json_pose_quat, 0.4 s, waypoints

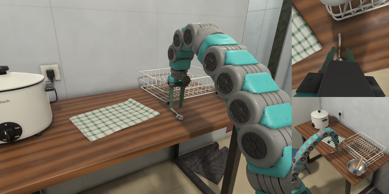R 637 -92 42, 12 -4 -99, -36 -93 0, 34. Camera 61 345 341, 84 -42 -34, -45 -89 -1
{"arm": {"position": [0.637, -0.092, 0.042], "rotation": [0.010, 0.981, -0.184, 0.062], "gripper": 0.034}}

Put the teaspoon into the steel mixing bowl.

{"arm": {"position": [0.637, -0.089, 0.013], "rotation": [0.009, 0.989, -0.139, 0.053]}}
